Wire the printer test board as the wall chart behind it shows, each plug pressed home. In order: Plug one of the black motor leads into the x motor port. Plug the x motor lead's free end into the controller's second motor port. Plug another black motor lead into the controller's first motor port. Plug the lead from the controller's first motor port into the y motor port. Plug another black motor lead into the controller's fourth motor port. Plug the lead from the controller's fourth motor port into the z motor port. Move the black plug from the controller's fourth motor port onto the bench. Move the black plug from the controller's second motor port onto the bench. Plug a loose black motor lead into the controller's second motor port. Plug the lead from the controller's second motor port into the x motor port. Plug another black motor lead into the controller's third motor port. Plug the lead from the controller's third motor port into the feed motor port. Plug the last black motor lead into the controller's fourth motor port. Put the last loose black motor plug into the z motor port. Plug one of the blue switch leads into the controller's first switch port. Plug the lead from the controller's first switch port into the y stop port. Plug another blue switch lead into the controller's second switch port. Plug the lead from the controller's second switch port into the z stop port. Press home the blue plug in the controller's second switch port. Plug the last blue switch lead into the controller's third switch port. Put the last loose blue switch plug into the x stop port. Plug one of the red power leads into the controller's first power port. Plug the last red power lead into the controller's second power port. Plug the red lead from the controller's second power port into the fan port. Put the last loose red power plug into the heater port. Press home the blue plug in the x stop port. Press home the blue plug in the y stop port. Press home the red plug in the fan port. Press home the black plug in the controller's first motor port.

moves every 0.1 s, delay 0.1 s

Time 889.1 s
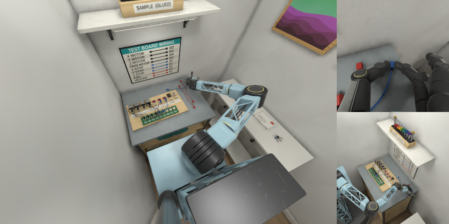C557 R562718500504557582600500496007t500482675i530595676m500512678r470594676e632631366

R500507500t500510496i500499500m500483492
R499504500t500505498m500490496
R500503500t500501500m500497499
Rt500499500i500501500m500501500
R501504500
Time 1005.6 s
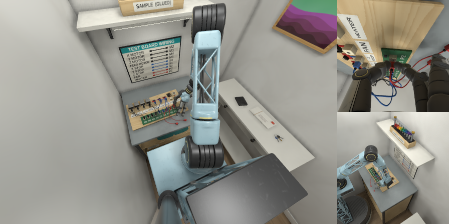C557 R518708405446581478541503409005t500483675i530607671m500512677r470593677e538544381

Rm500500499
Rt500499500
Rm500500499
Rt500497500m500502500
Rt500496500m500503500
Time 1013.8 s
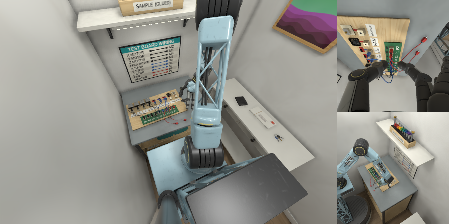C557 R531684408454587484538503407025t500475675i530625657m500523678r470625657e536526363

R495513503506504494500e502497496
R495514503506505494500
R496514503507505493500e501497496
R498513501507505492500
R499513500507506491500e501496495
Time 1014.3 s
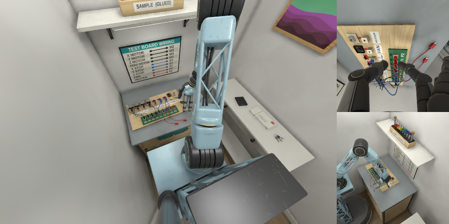C557 R529691410462592497531509405025t500475675i530625657m500523678r470625657e537525361

R499512499506506491500
R502511497506506490500e502497495
R503510495506506490500
R505508494507506489500
R507506493506506489500
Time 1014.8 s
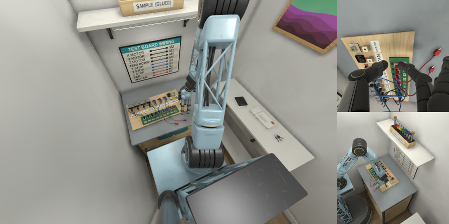C557 R529698409478597510523515404025t500475675i530625657m500523678r470625657e538523359

R508505490505506489500
R509504489505505488500
R511502488504505488500
R511500488504505489500
R511499487503504489500
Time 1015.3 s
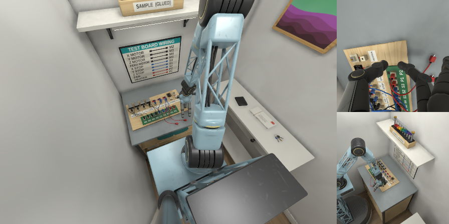C557 R534700405499598521518520404025t500475675i530625657m500523678r470625657e538521357

R512498487503504490500e497498497
R510497488503503490500e500498497
R511497488502503491500
R510496489502502492500e498499498
R508496491501502493500
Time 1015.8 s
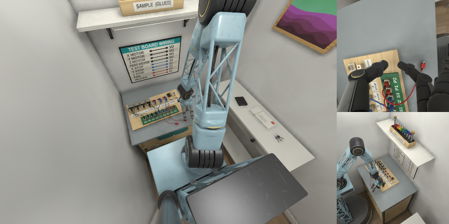C557 R541698398518595526515523404025t500475675i530625657m500523678r470625657e538520355

R507497492501502494500e500499499
R505498495501501496500
R504499496501501497500
R502499498
hold
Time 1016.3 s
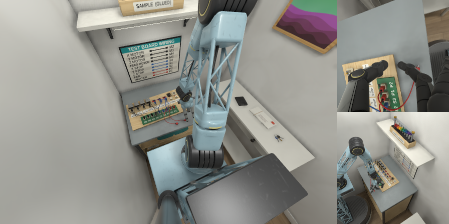C557 R544697395526593527515524404025t500475675i530625657m500523678r470625657e538520355

hold
hold
R499502497500499498500
R499505493500499495500
R497509488500498491500
R495511485500498488500
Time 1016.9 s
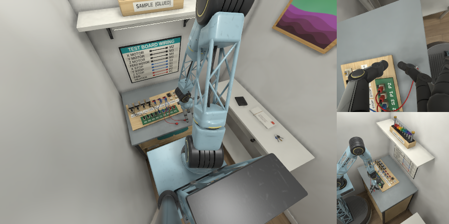C557 R544698393530591527517523404025t500475675i530625657m500523678r470625657e535522358

R494512484501498487500
R495512485501498487500
R496512485500498486500
R496512486500498486500
R496512486500498486500
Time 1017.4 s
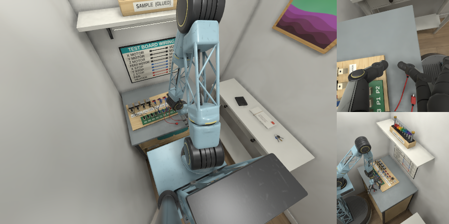C557 R542703386547583529525519405025t500475675i530625657m500523678r470625657e523531367

R496512486500499486500
R495511486500499486500
R494511486500499486500
R494511487500499486500
R495511488500500487500
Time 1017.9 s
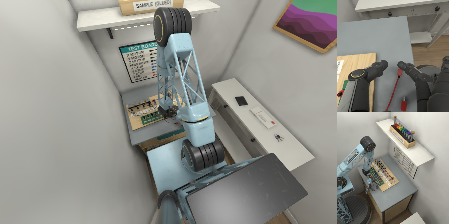C557 R541710378566568531532512406025t500475675i530625657m500523678r470625657e499551378

R495511489500500488500e468535511
R496509491500499490500
R497507493500499492500
R498505495501500495500
R499503497500500497500
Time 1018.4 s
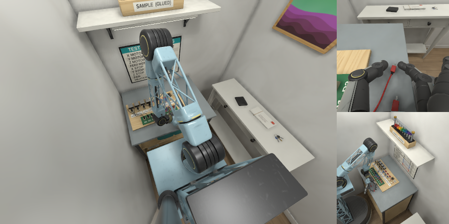C557 R539714374576556532535506407025t500475675i530625657m500523678r470625657e487563381

R500501499500500499500
hold
hold
R500503501497500501500
R499507502494501502500
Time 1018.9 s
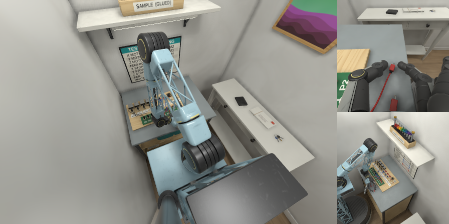C557 R538714373578554532535506406025t500475675i530625657m500523678r470625657e485566382

R499509502495501501500
R499510500497501501500t500501501m500498500
R500508499t500501500i500499501m500495499r500499501
R501506500t500506498i500495504m500489496r500496504
Rt500501500i500500501m500501500r500501500
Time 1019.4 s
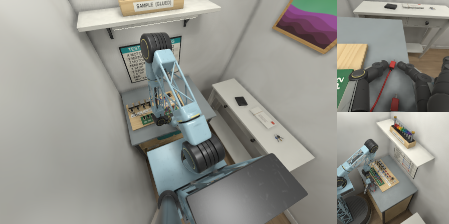C557 R538719373577557528534500406022t500476676i530625657m500521678r470624657e488567384

Rm500501501r500501499
R500502499t500503501i500503498m500499502
hold
Rt500505500m500495500
Rt500506500m500494500
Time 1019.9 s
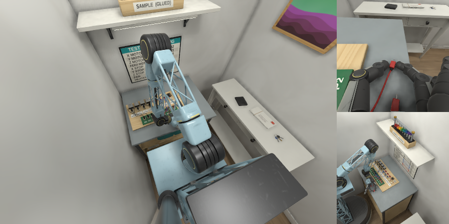C557 R538719374577557528534501406016t500477676i530625657m500517678r470621660e487568384

Rm500494500
Rt500502499m500498499
Rt500508497i500498502m500489495r500502498
Rt500515494i500494505m500480490r500499501
Rt500519492i500492507m500476488r500495504
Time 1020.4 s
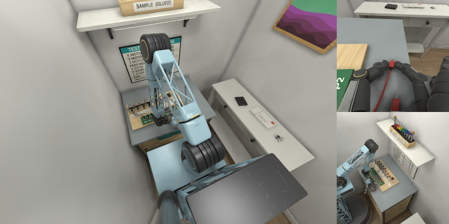C557 R538719374577557529534501406010t500478676i530624658m500511678r470620662e487568384

Rt500519492i500492506m500479489r500493505
Ri500492506m500479490r500493505
Ri500492506r500492505
R500499499i500492505r500492505
R501496499i500492505r500492505
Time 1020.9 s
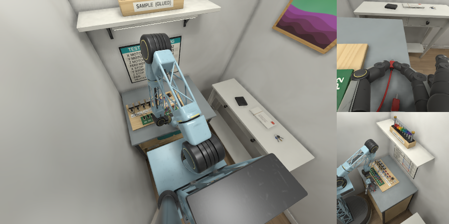C557 R538719374577557528534501406005t500481675i530611668m500509677r470609669e487567384

R503490500t500514495i500494504m500482491r500492504
R504484501t500508497i500493504m500489495r500494503
R506477505498500504500t500506498i500495503m500491496r500495502
R508474507497500508500i500498501r500495502
R507481505498500507500t500507498i500498501m500489495r500495502
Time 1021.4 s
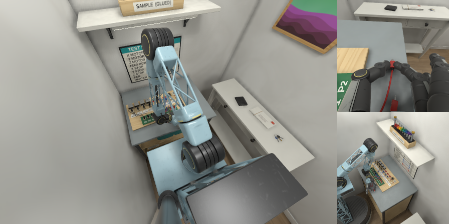C557 R539713374576559527534500406005t500482675i530601674m500511678r470599674e492559381

R503492502t500506498m500490496
hold
Ri500499500
hold
Ri500498500
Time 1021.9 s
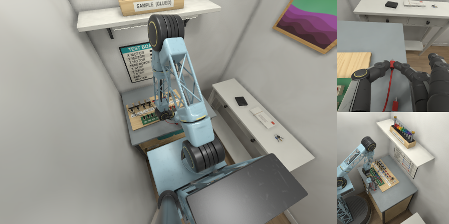C557 R541708376572564526534500406006t500482675i530599675m500511678r470595676e499550378

Ri500497501
Ri500496502
hold
hold
hold
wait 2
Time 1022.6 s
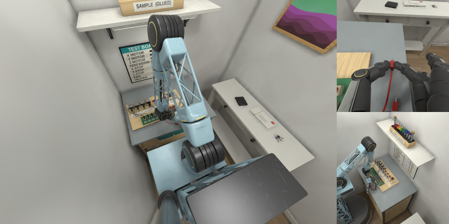C557 R541708376572564526534500406006t500482675i530594677m500511678r470595676e499550378

hold
hold
hold
hold
hold
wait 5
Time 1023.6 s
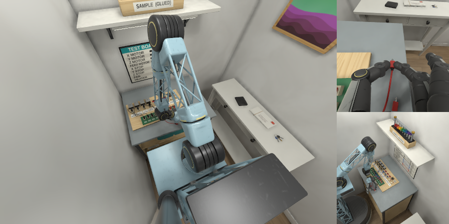C557 R541708376572564526534500406006t500482675i530594677m500511678r470595676e499550378

hold
hold
hold
hold
hold
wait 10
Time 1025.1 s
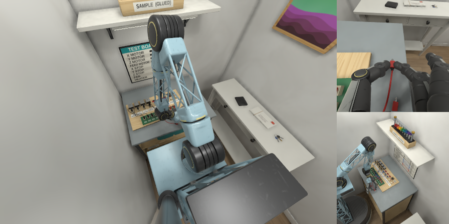C557 R541708376572564526534500406006t500482675i530594677m500511678r470595676e499550378

hold
hold
hold
hold
hold
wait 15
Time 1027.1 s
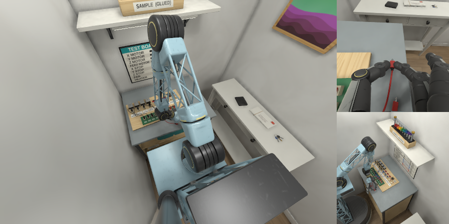C557 R541708376572564526534500406006t500482675i530594677m500511678r470595676e499550378

hold
hold
hold
hold
hold
Rm500489495
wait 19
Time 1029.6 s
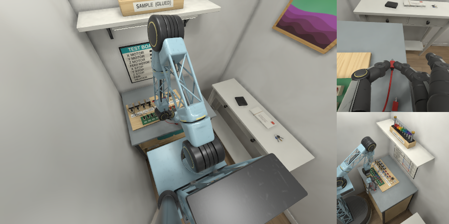C557 R541708376572564526534500406006t500482675i530594677m500511677r470595676e499550378

hold
hold
hold
hold
hold
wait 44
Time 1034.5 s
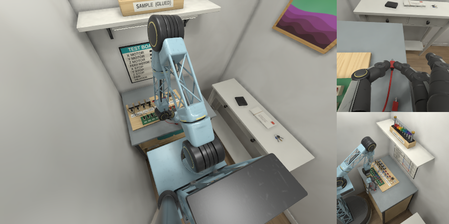C557 R541708376572564526534500406006t500482675i530594677m500511677r470595676e499550378

hold
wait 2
R498507500500500498500
R496514499501500496500
R495518496502500494500
R495517494503500494500
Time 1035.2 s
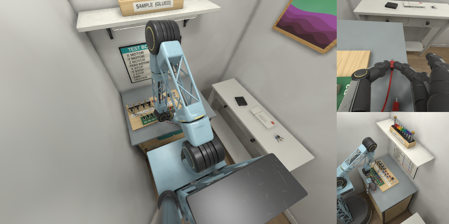C557 R540713375575560527534500406006t500482675i530594677m500511677r470595676e493558381

R495515495e484527509
R495513498
R498510500
R499506499t500504499m500491496
R500504499t500501500m500497499
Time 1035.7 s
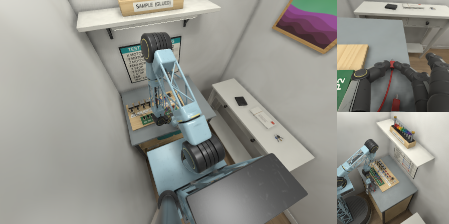C557 R538719374577557528534500406006t500481675i530594677m500511677r470595676e488567384

Rt500499500m500501500
R500503499
R500504499501500500500m500501500
R500505499501500501500t500499500m500501500
R500505500501500501500t500501500i500530480m500498499r500530481
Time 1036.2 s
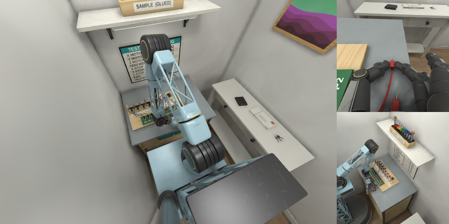C557 R538719374578556529534502406009t500480675i530594677m500513678r470595676e487568384

Rt500504499i500527483m500493497r500527484
Rt500508498i500513492m500486495r500512492
Rt500513495i500493505m500481491r500496503
Rt500514495i500492506m500479490r500492506
Rt500516494i500492505m500477489r500492505
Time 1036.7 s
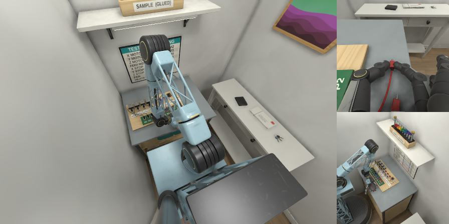C557 R538719374577556530534504406005t500481675i530613666m500510677r470615665e486569384

Ri500492505r500492505
Ri500492505r500492505
Ri500492505r500492505
Ri500493504r500492504
hold
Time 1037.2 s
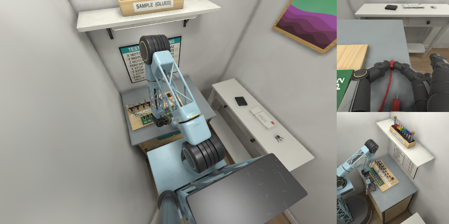C557 R538719374577556530534504406005t500481675i530601674m500509677r470602673e486569384

R500502499
R500499499i500498501r500496502
R500497500
R500495500
Rt500510496i500498500m500484492r500498501
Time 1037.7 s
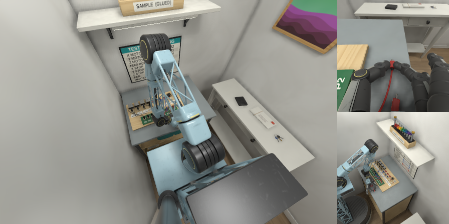C557 R538718374577557529534503406005t500482675i530597676m500510677r470595676e487567383

Rt500506498m500491496
Ri500498501
hold
Rt500506498
hold
R501499500
R502493501499501501500
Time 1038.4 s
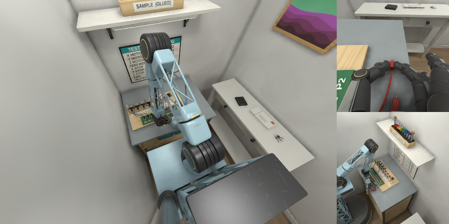C557 R538718374577557529534503406006t500481675i530595677m500511677r470594677e487567383

R503485502498502503500
R507476505497502505500
R512471508496503507500
R517470511495502510500
R521472513495501512500t500508497i500500499m500486494r500501499
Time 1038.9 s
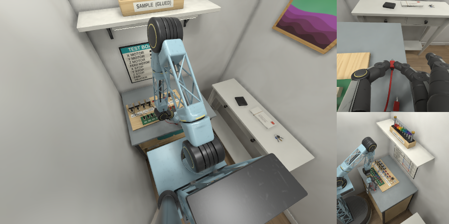C557 R541708376573564523530501405006t500481675i530594677m500511677r470594677e498552379

R524474513495500513500t500507498m500488495r500500499
R525475515496500514500
R525476517495499514500
R523477520495497513500t500509497m500486494
R521480524495496513500t500510496m500483492
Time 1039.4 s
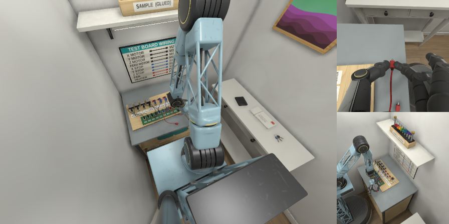C557 R554694385554583517532499405006t500481676i530594676m500510677r470594676e530523359

R519483528495495513500t500512495m500481491
R518485529495495512500t500514494m500479489
R515487527495496512500t500515494m500476488
R512489528496494510500t500512495m500480490
R510489531496491509500t500510496i500500501m500483492r500500501
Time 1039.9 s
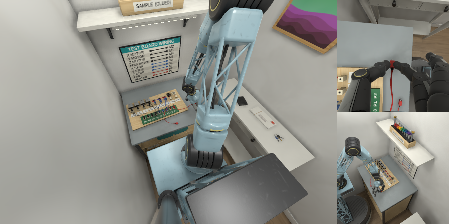C557 R561687397536592513538498408005t500482675i530594676m500510677r470594676e544516348

R508491534496488508500t500509497i500499501m500485493
R506492537496487507500t500510496m500482492
R502494539496486507500t500512495m500480490
R497495540496486507500t500514494i500501500m500478489
R494496536496486506500t500515494i500501500m500477488
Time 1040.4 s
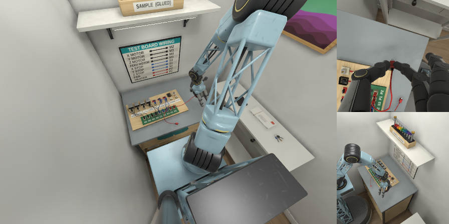C557 R564683416521597511558497418005t500482675i530594677m500510677r470594677e560517347

R491496531496486505500
R487497526497485504500
R486497523498485503500
R487497522498485502500
R487497521498485502500
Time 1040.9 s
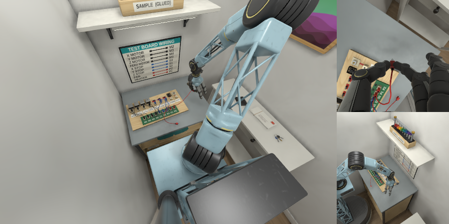C557 R557681432511599509579497439005t500482675i530595677m500510677r470594677e575525354

R486497521498485502500
R484496520497485502500
R484496519497485502500
R485497518497485502500
R485498517496485502500
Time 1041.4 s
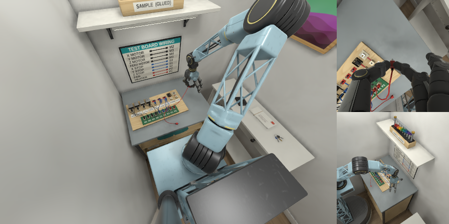C557 R549679442506600506593497462005t500482675i530595677m500510677r470594677e581533360

R482498517496485502500
R479499515495485501500
R477498513495485501500
R475497511494486501500
R474497508494486501500
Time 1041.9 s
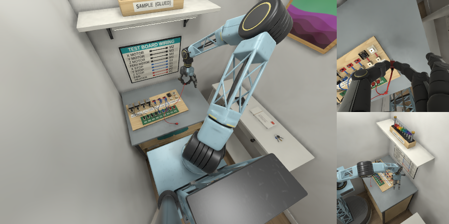C557 R540678449504600499599496486005t500482675i530595677m500510677r470594677e583540366

R473498504494486500500
R474499501495486500500t500510496i500499500m500483492
R475500498494486500500t500508497m500486494r500499500
R476502496491488499500t500506498i500499500m500489495
R474504493489489498500t500505498m500490495
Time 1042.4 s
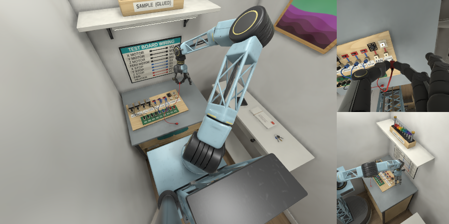C557 R527677450505599489599496512005t500482675i530594677m500510677r470593677e579547375

R472506489488490498500t500506498m500488495r500501499
R472509486488490498500m500490496
R475511486488490497500t500507497i500501500m500489495
R478517487488491496500t500506498m500490496
R483522485488494496500t500507497m500488495
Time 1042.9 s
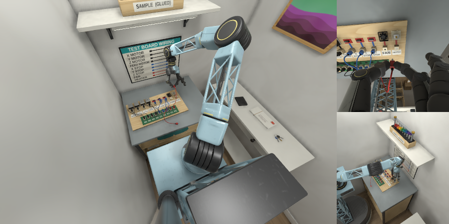C557 R512683442514594468595496532006t500481675i530594677m500511677r470594676e568560388

R488528485488496495500t500506498m500490496
R492533486488497495500
R494535490489497496500
R497532495492497497500
R500525498496498498500
